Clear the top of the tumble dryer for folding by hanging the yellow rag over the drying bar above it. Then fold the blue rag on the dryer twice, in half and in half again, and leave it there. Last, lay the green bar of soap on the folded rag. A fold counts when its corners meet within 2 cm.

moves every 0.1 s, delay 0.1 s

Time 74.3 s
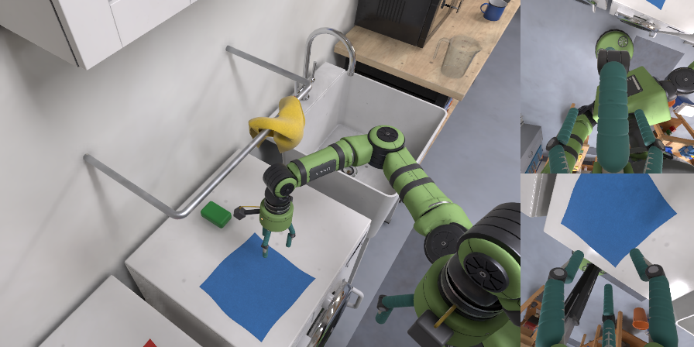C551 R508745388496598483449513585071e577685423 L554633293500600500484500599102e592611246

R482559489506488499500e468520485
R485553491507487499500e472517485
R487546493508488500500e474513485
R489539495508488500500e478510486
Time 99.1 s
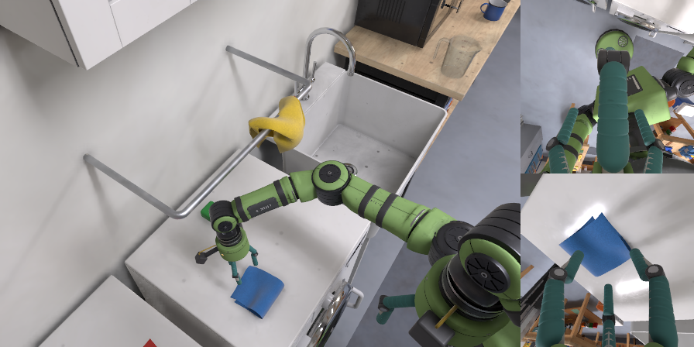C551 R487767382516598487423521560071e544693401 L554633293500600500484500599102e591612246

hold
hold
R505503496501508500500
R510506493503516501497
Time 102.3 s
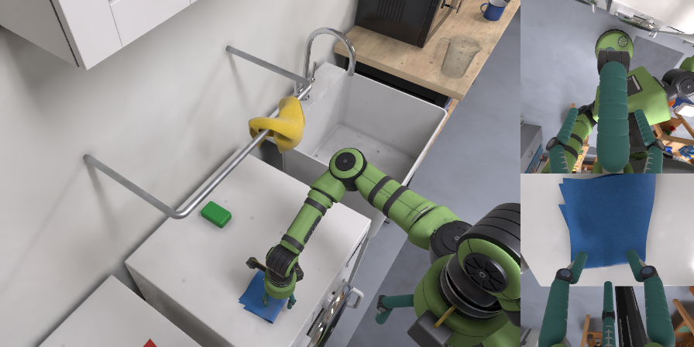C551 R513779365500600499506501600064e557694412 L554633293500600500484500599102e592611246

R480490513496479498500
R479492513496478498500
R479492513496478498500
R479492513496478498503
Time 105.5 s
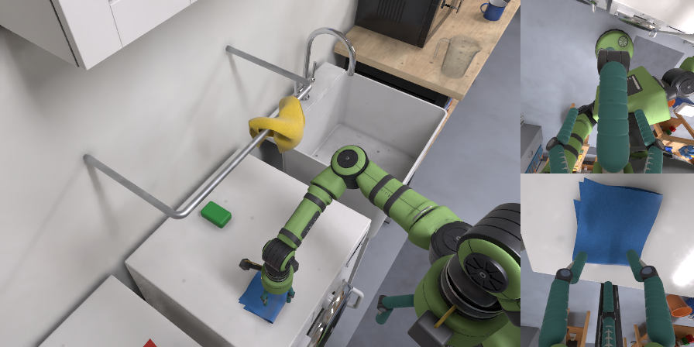C551 R513777366500600498488502599062e557693413 L554633293500600500484500599102e591612246

R514516492
R511515494500501500500
R510513495
R510510495
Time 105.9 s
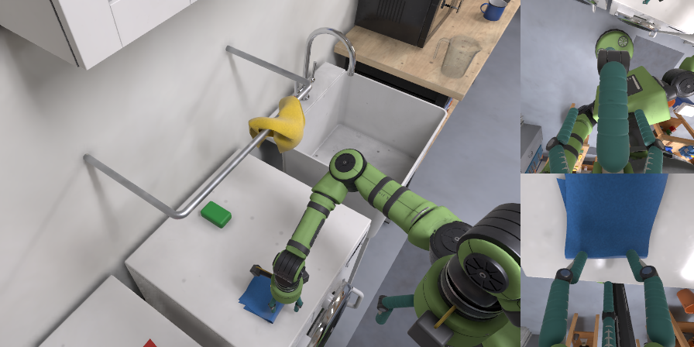C551 R518782362500600500496500600062e557695412 L554633293500600500484500599102e591612246

R511508494
R512509495
R513511496500500499497
R511512496500500499496
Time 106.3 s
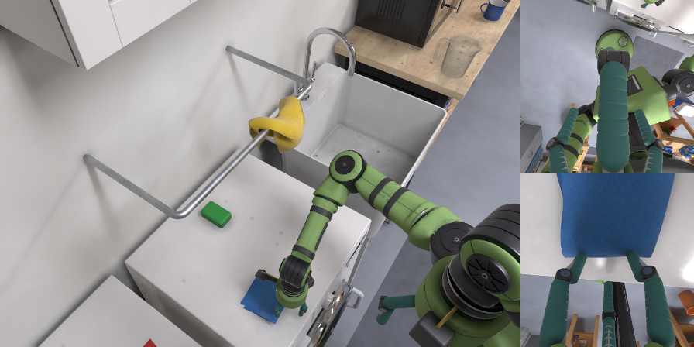C551 R522785360499600500496500600062e557696412 L554633292500600500484500599102e591612246

R508506496499500500490
R505492497500500500504
R502477499500499500500
R494469503499496500500
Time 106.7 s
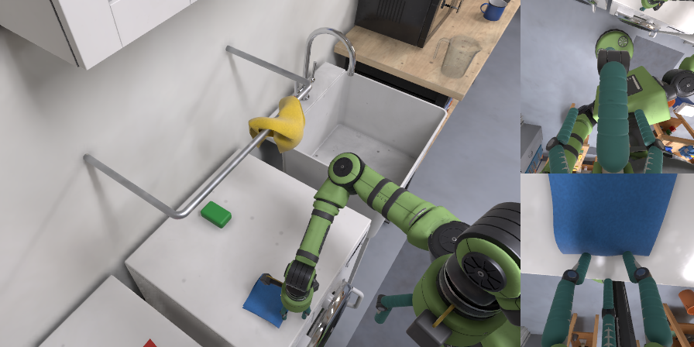C551 R525787359500600500496500600051e557698412 L554633293500600500484500599102e591612246

R487471508498491499512
R479479514497485498500e503487504
R474486517496481497510
R471490519496479497500
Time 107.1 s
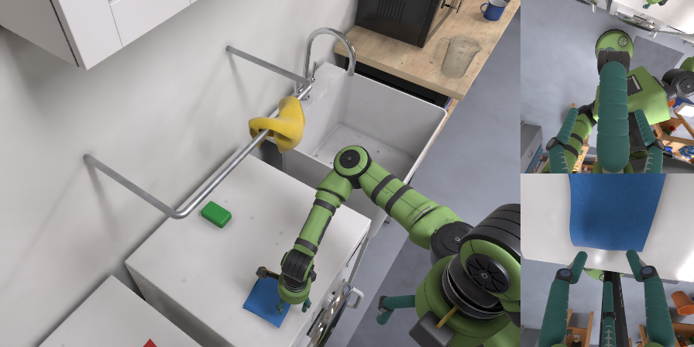C551 R522777361500600498487502599063e559693414 L554633293500600500484500599102e591612246

R471491518496479498500
R471490518496478498500
R471490518495478498503
R470490518495478498500
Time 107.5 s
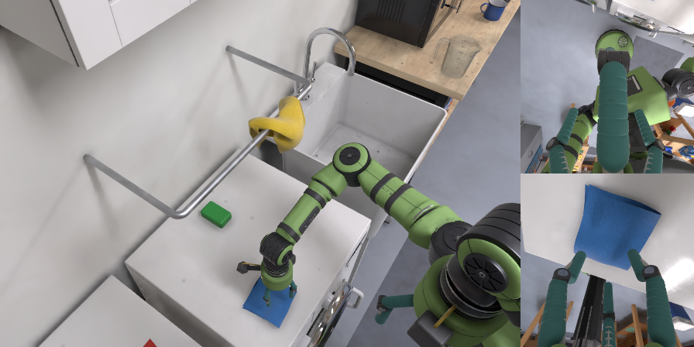C551 R512774367505600493462508592065e558691414 L554633293500600500484500599102e592611246

R470491518495478498500
R471491518496478498500
R471491519496478498503
R471491519496479498500
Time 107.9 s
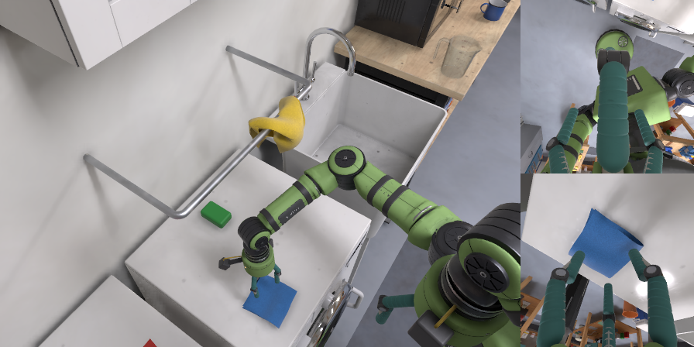C551 R501771374510599489440515578068e554691411 L554633293500600500484500599102e592611246

R473491517496480498500
R481494511497486499500
R490497506
hold
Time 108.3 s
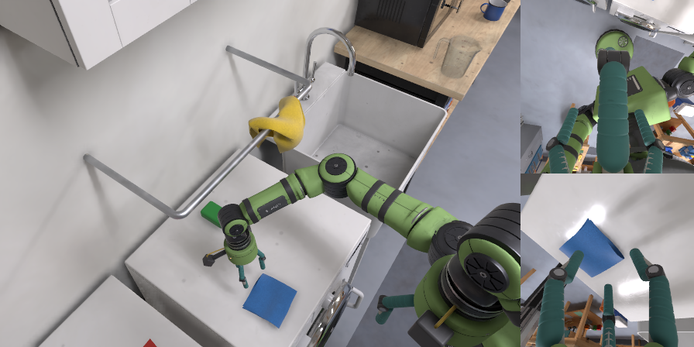C551 R492767380516598487424521561071e548692405 L554633293500600500484500599102e592611246

hold
R501500500
hold
hold
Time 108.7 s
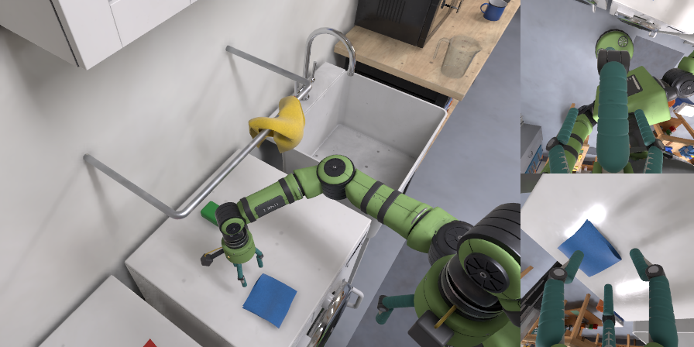C551 R491767380516598487423521560071e547692405 L554633293500600500484500599102e592611246

R495504506505499506504
R491508512510499513508
R488511517514499518500
R488511519514500519504
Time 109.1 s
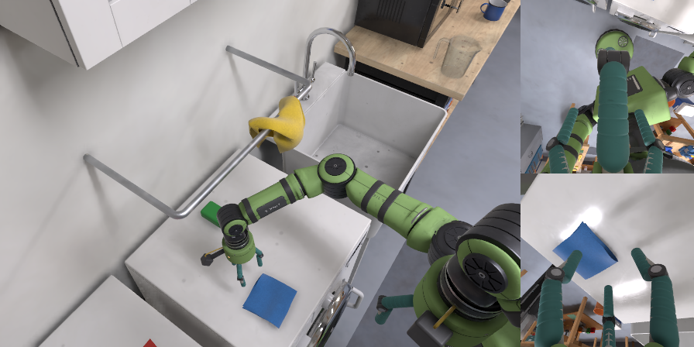C551 R490769382510599492421513560079e548692406 L554633293500600500484500599102e592612246

R488510519514500519500
R488510519514500519504
R488509519514499519500
R488507522514499519504
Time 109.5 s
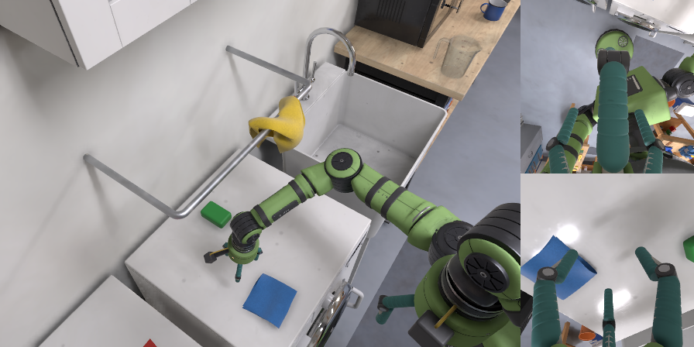C551 R486772389487599509421484560087e553692410 L554633293500600500484500599102e592612246

R485507534513499518500
R481507549511499516504e510501507
R478506562510500514500e509501506
R478505567510500513503e509501505
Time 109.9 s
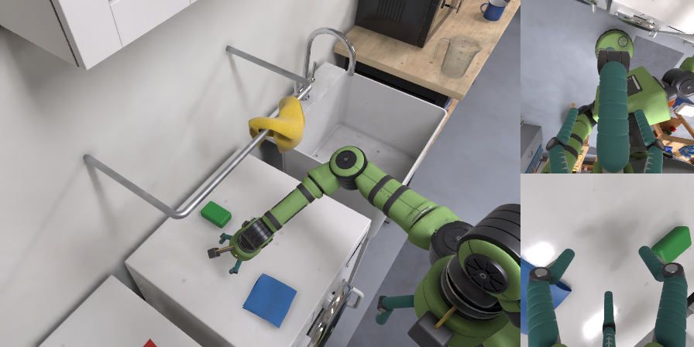C551 R480775399466591524427458554095e557693412 L554633292500600500484500599102e592612246

R478503568510500513500e506504503
R479502568510499513504
R479501568510499513500
R481501564509499512500
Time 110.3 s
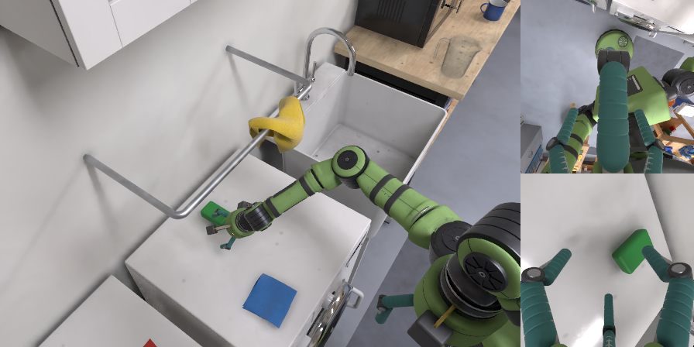C551 R473777423453581534435441548102e559694413 L554633293500600500484500599102e592611246

R486500544506500509500
hold
R497499505
hold
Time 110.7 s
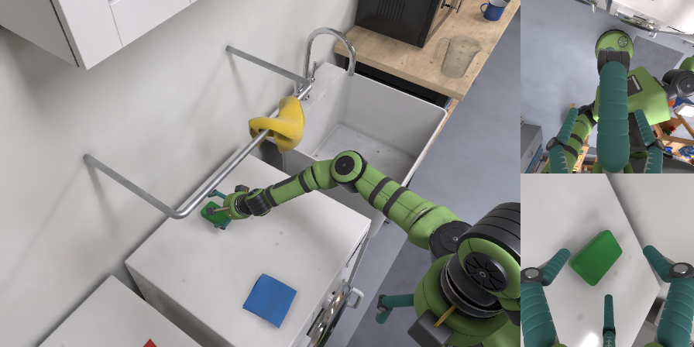C551 R468777440444572540442431543102e558697412 L554633293500600500484500599102e592611246

hold
R493508506
R487516510
R483521512
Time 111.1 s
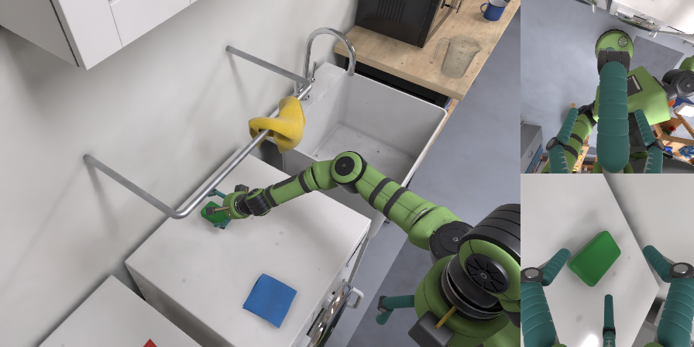C551 R467777440443572540442430542102e557697412 L554633293500600500484500599102e592611246

R484519510
R488517509
R491513507
R495508504
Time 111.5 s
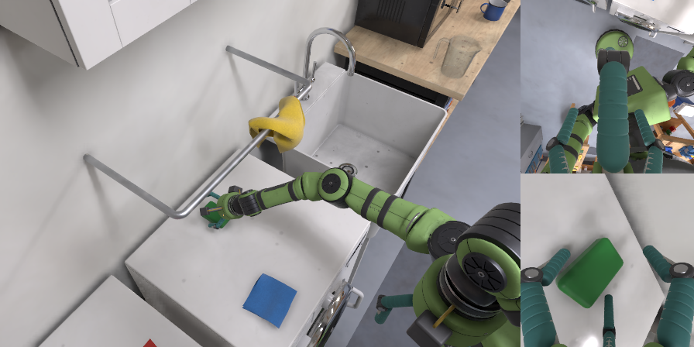C551 R462784444444572540442431543102e550704404 L553633293500600500484500599102e592611246

R496503502
hold
R499500501501500500460
R500500499500500500460
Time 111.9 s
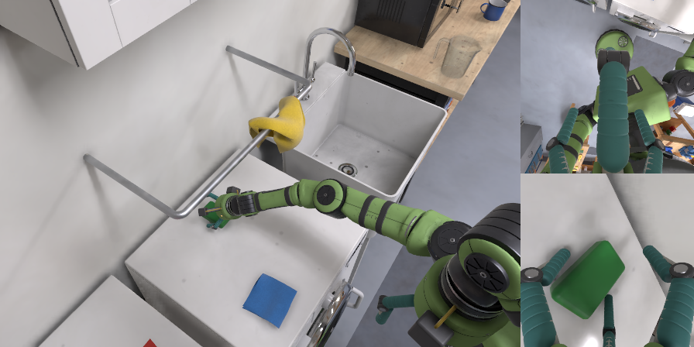C551 R460786446443572540442431542102e547708400 L554633293500600500484500599102e592611246

R500500499500500500460
R500500500500500500474
hold
hold
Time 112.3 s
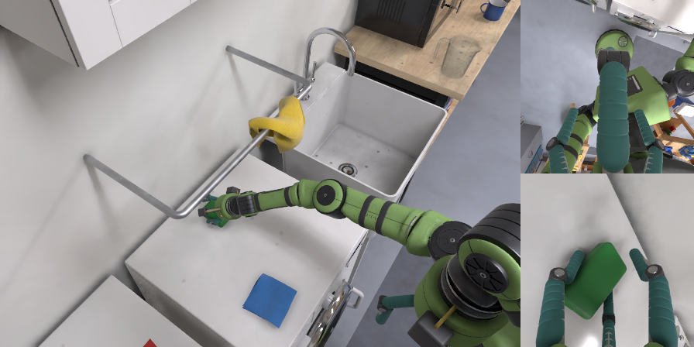C551 R460786445443572541442430542071e547708400 L554633293500600500484500599102e592612246

hold
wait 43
R501498500
R504489497
R510478493
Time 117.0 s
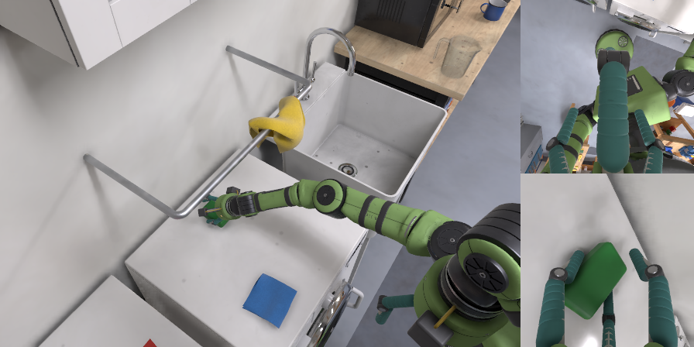C551 R460786445444572541442430542070e547708400 L554633293500600500484500599102e592611246

R521471486
R529471480
R525479482
R513488490
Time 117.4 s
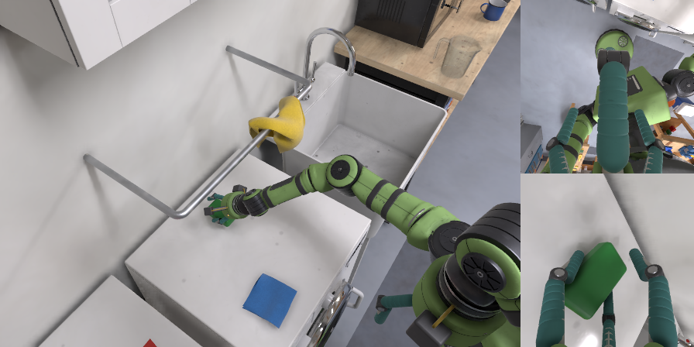C551 R467777440443572541442430542070e556698411 L554633293500600500484500599102e591612246

hold
hold
hold
hold
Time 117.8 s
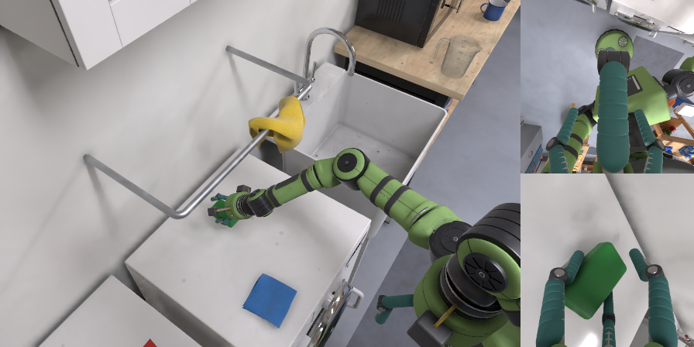C551 R469776439444572541442431542070e559696414 L553633293500600500484500599102e592612246

hold
hold
R512499480500502500500
R522498460500504500500
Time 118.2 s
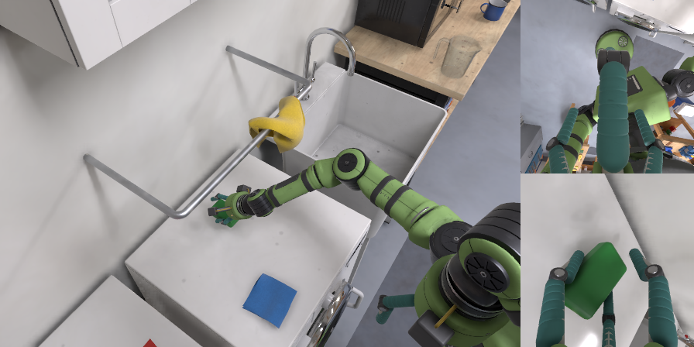C551 R469776439443572541442430542070e559696414 L554633293500600500484500599102e592611246

R531497443500505500500e513492509
R533495441500505501500
R534495441500505500500
R534497441500506500500
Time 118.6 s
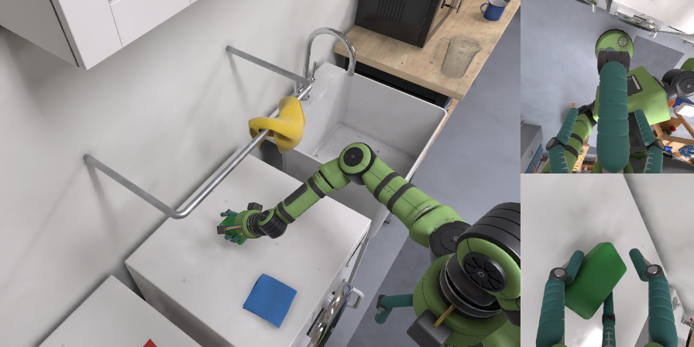C551 R479775420445572544445430545070e563694416 L554633293500600500484500599102e591612246

R533497442500506500500
R533498441500506500500
R533497441500506500500
R533497440500506499500e478508485
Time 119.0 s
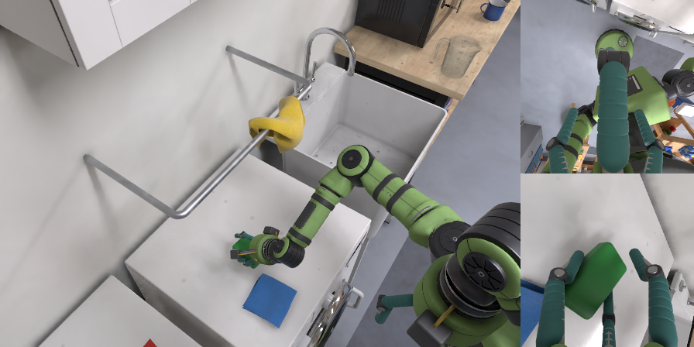C551 R491774400448571547448430549070e562695416 L554633293500600500484500599102e591612246

R533497441500506499500
R532498443500505500500
R528507451500504500500
R522515462500503500500
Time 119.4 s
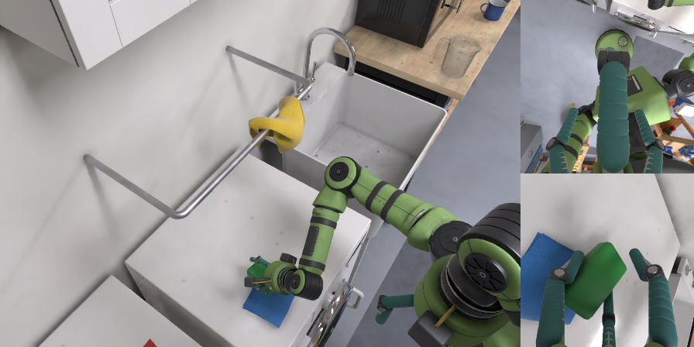C551 R502773380452572550451430552070e554699409 L554633293500600500484500599102e592611246

R513522478
R506524490
R502523498
R500519499
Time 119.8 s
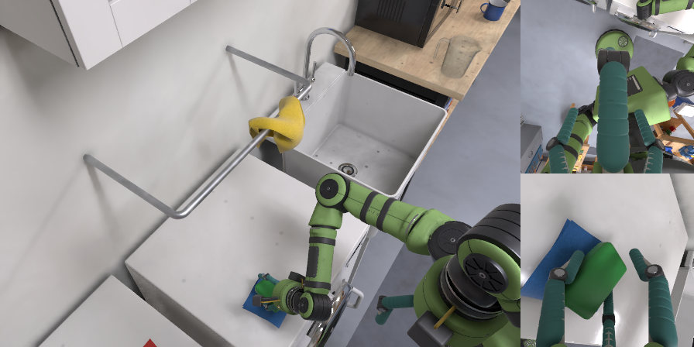C551 R506780372453571552452430553070e549706403 L554633293500600500484500599102e592611246

R500512500
R500506499
R501502500
hold
